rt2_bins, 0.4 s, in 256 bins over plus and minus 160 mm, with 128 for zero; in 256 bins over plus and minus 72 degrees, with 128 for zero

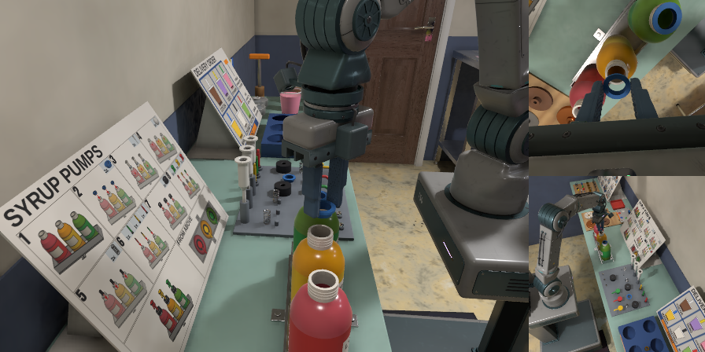R 437 345 1013, 0 0 -100, -71 -71 0, 33. Camera 471 777 1265, 9 -89 -45, -100 -10 0

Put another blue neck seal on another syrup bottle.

0 128 129 113 128 128 128 186
